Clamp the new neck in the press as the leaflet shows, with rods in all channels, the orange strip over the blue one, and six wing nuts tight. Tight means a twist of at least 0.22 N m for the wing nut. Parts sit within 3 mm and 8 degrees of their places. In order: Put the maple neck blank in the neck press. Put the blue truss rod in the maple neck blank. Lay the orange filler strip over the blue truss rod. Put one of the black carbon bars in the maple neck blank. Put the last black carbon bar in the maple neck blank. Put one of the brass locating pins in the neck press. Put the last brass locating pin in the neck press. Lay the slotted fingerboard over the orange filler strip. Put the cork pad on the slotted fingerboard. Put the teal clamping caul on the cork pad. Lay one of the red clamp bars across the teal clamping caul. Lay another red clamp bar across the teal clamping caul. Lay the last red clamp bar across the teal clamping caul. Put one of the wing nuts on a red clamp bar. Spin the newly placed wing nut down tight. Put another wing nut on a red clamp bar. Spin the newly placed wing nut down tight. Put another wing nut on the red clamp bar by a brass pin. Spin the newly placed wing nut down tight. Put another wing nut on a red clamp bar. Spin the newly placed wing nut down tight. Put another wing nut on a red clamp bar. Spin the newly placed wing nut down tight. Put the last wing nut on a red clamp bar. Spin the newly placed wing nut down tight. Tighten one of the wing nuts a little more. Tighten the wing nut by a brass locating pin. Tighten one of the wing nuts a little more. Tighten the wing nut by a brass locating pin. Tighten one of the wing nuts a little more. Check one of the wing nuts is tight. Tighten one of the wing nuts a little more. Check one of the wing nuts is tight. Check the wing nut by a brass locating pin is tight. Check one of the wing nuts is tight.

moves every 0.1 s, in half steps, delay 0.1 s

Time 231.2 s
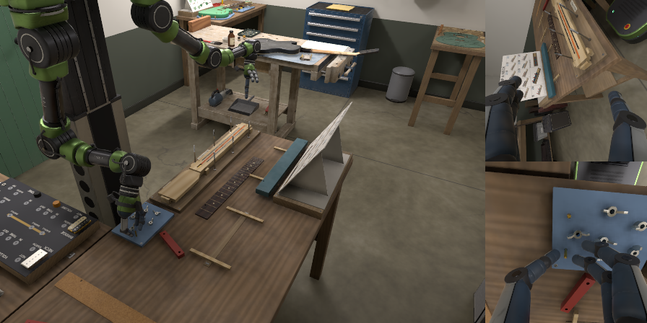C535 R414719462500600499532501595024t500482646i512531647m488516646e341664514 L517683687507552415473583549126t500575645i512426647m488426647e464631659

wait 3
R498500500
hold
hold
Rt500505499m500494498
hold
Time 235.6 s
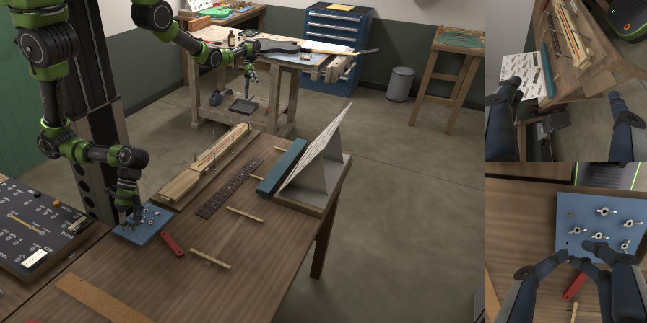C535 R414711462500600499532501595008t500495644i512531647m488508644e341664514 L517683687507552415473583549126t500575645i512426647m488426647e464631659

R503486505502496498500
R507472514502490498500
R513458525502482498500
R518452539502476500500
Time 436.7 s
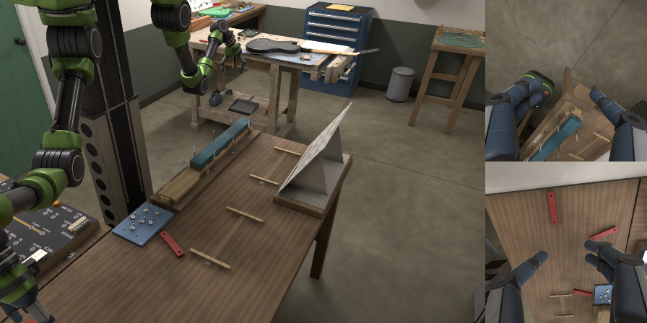C535 R408659342500600500412500548056t500463645i512535646m488536646e387632432 L495667707499600501600501502072t500545645i512457646m488456646e451659640

B511496500
hold
hold
hold
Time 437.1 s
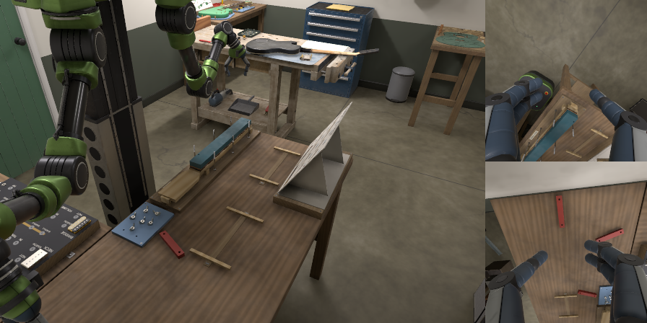C535 R411658337500600500412500548056t500463645i512535646m488536646e391632427 L498667702500600501600500502072t500545645i512457646m488456646e455659635

hold
hold
hold
hold
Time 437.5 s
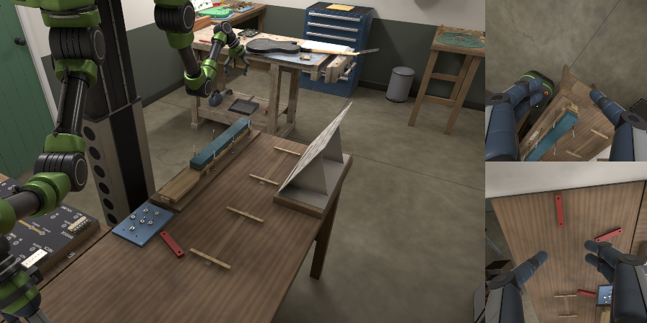C535 R411657338500600499412501548056t500463645i512535646m488536646e392632427 L498668703500600500600500502072t500545645i512457646m488456646e455659635

R495496503500500500500
hold
hold
hold
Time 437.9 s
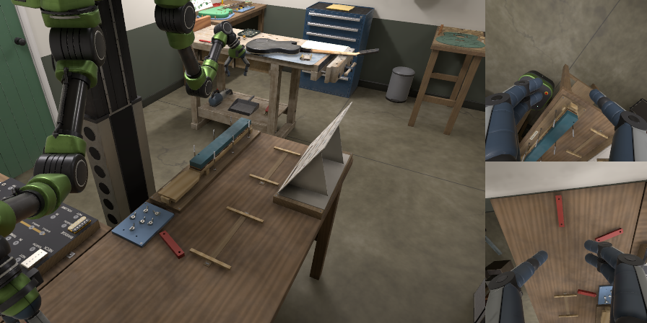C535 R411657338500600500412500548056t500463645i512535646m488536646e392632427 L498668703500600500600500502072t500545645i512457646m488456646e455659635

hold
hold
R498504502 L498506502
R497512503e500516500 L497516503e500516500
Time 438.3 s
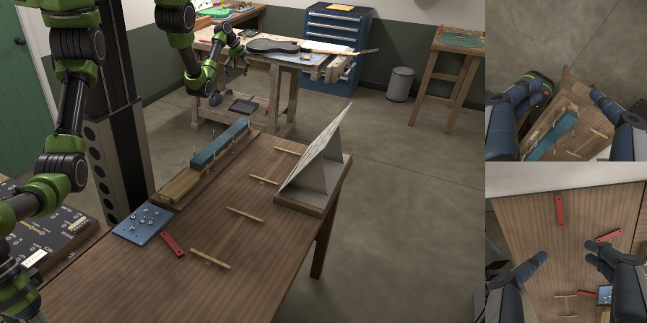C535 R411658337500600500412500548056t500463645i512535646m488536646e392632427 L498668703500600501600500502072t500545645i512457646m488456646e455659635

R497526503e500530500 L497530503e500530500
R497542503e500544500 L498544502e500544500
R498554502e500552502 L500554502e498550498
R498560502e500554502 L500560502e499554496
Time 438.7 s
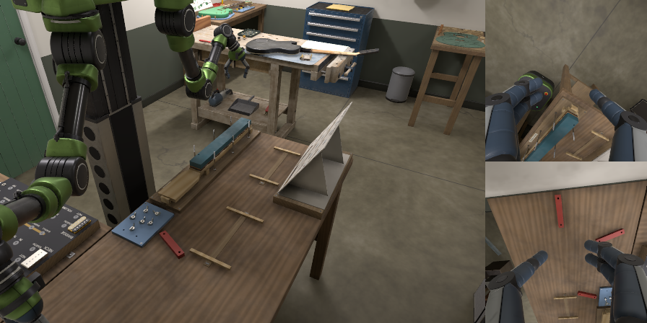C535 R411662338500600500412500548056t500463645i512535646m488536646e392636427 L498672703500600500600500502072t500545645i512457646m488456646e455663635

R498560502e500556502 L498562502e499554496
R498556502e500554502 L498558502e498554498
R498550502e500552500 L498552502e500554500
R500550502e500552500 L498552502e500554500
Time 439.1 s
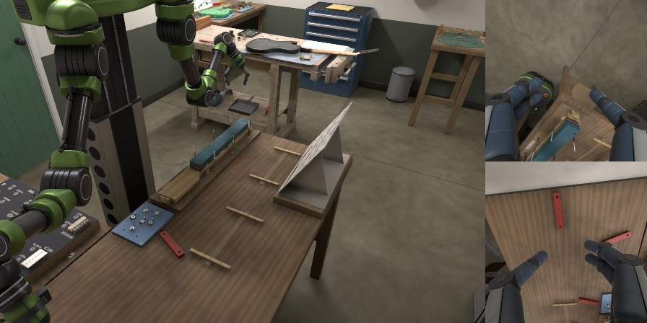C535 R411672338500600500412500548056t500463645i512535646m488536646e392645427 L498682703500600500600500502072t500545645i512457646m488456646e455672634

R500550502e500552500 L500552502e500554500
R500550502e500552500 L500552502e500552500
R500550502e500552500 L500552502e500552500
R498550502e500552500 L498552502e500552500
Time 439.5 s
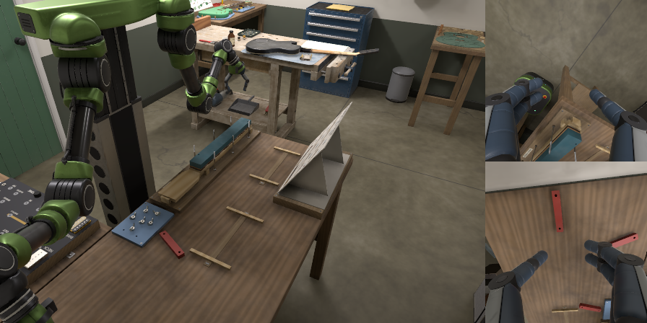C535 R411681338500600500412500548056t500463645i512535646m488536646e392654427 L498691703500600500600500502072t500545645i512457646m488456646e455681634

R498550502e500552500 L498554502e500554500
R498550502e500552500 L498552502e500554500
R498550502e500552500 L498552502e500554500
R500550502e500552500 L500550502e500552502
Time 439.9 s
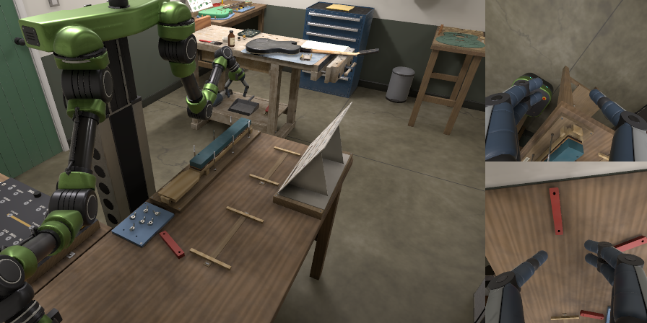C535 R411689338500600500412500548056t500463645i512535646m488536646e392663427 L498700703500600500600500502072t500545645i512457646m488456646e455689634

R500550502e500552500 L500552502e500552500
R500550502e500552500 L500552502e500552500
R498544502e500550498 L498546502e502552502
R498534502e501544496 L498536502e503546507
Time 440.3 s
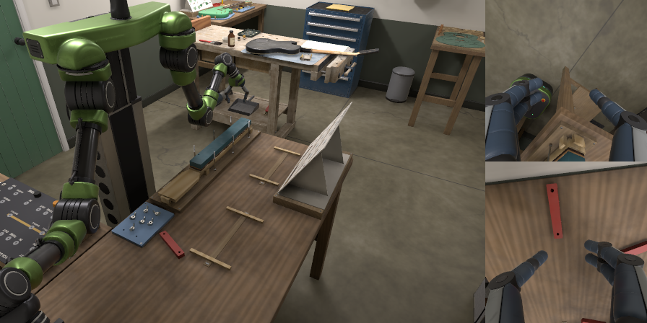C535 R411698338500600500412500548056t500463645i512535646m488536646e392671427 L498708703500600500600500502072t500545645i512457646m488456646e455698634

hold
hold
hold
hold
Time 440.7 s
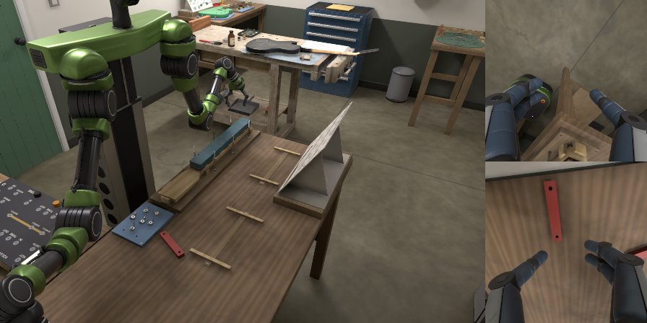C535 R411702338500600500412500548056t500463645i512535646m488536646e392677427 L498713703500600501600500502072t500545645i512457646m488456646e455704635

R499506496t500502500i500498500m500498500
R501510488t500505500i500495500m500495500
R503518478
R502524472t500505500i500495500m500495500
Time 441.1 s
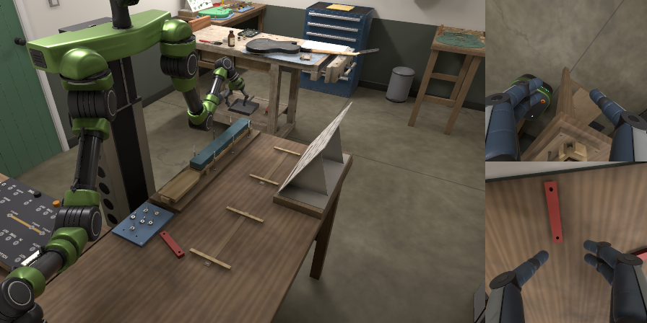C535 R411704336500600500412500548051t500466645i512533646m488534646e392676426 L498713703500600500600500502072t500545645i512457646m488456646e455704635

R500532471t500501500i500499500m500499500
R499536469t500504500i500497500m500497500
R500542473t500502500i500499500
R501546478t500504500i500497500m500497500
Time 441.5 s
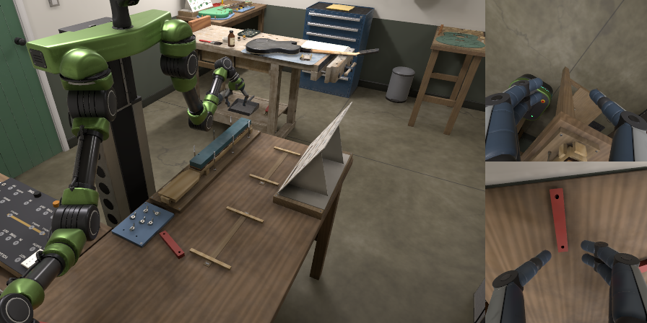C535 R412709331500600500412500548044t500469645i512530646m488531646e392673424 L498713703500600500600500502072t500545645i512457646m488456646e455704635

R502546484t500500501i500499500m500499500
R502544490t500499500
R501538494t500499500
R501528496
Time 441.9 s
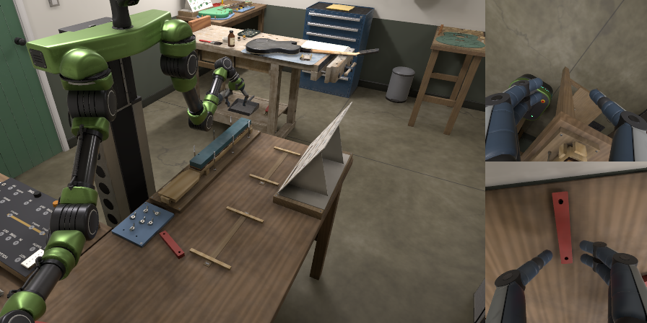C535 R412717328500600500412500548042t500470646i512528646m488529646e392671422 L498713703500600500600500502072t500545645i512457646m488456646e455704635

R498516498
R498506500500502500500
hold
hold
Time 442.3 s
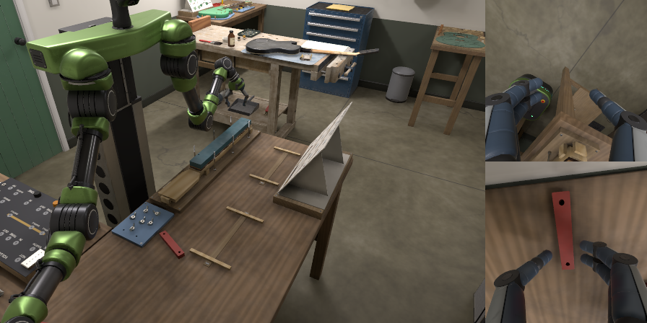C535 R412720328500600500412500548042t500470645i512528646m488529646e392670422 L498713703500600500600500502072t500545645i512457646m488456646e455704635

hold
hold
hold
R501498504
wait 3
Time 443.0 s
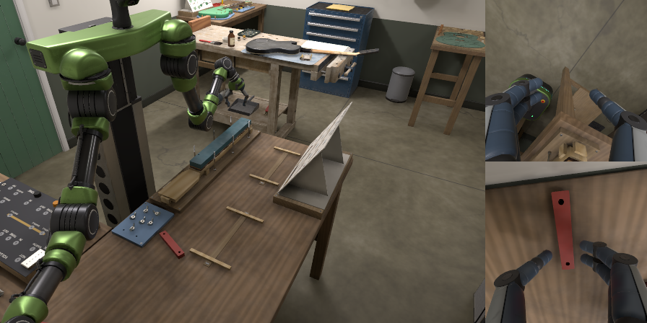C535 R412720328500600500413500549042t500470645i512528646m488529646e392671422 L498713703500600500600500502072t500545645i512457646m488456646e455704635

hold
R500502502
R498506500
R498510500
R498510500
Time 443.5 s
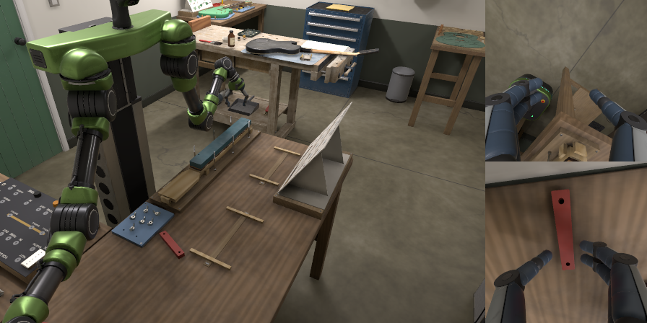C535 R412721328500600500413500549042t500470645i512528646m488529646e392671422 L498713703500600500600500502072t500545645i512457646m488456646e455704635

R498512500500498500500
R498512500
R498512500
R498512502
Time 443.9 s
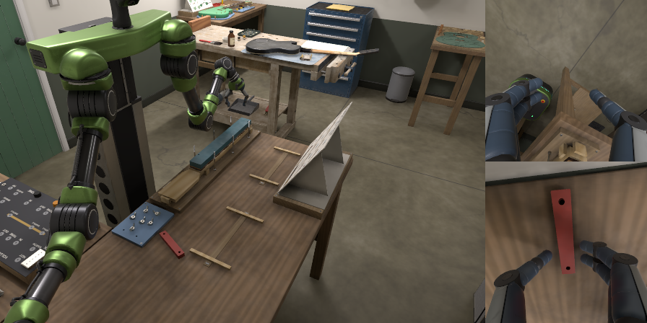C535 R412723327500600500412500548042t500470645i512528646m488529646e392670422 L498713703500600500600500502072t500545645i512457646m488456646e455704635

R498510502
R498508502
hold
hold
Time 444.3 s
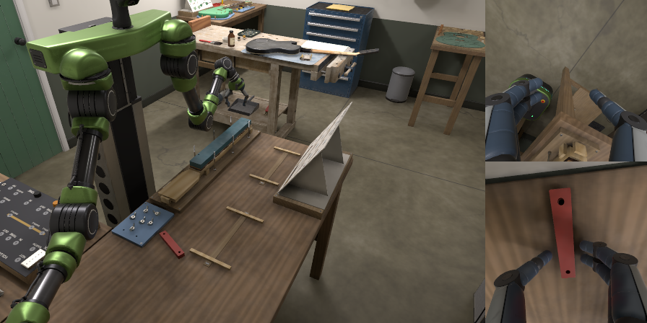C535 R412725327500600500412500548042t500470645i512528646m488529646e392670422 L498713703500600500600500502072t500545645i512457646m488456646e455704635

hold
Rt500502500i500498500m500498500
Rt500505500i500496500m500495500
Ri500496500
Rt500505500i500496500m500495500
Rt500505500i500496500m500496500
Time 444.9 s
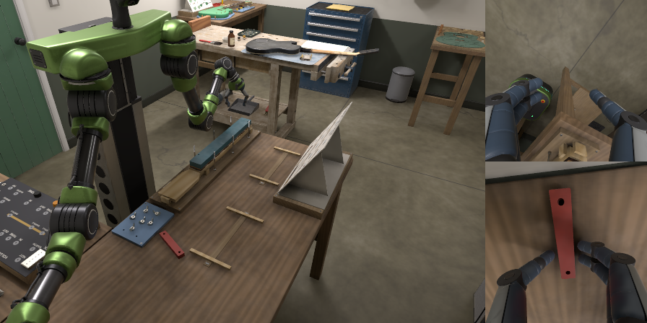C535 R412725327500600500412500548034t500474645i512525646m488525646e392670422 L498713703500600500600500502072t500545645i512457646m488456646e455704635

Rt500505500i500496500m500496500
Rt500505500i500496500m500496500
Rt500505500i500496500m500496500
Rt500505500i500496500m500496500
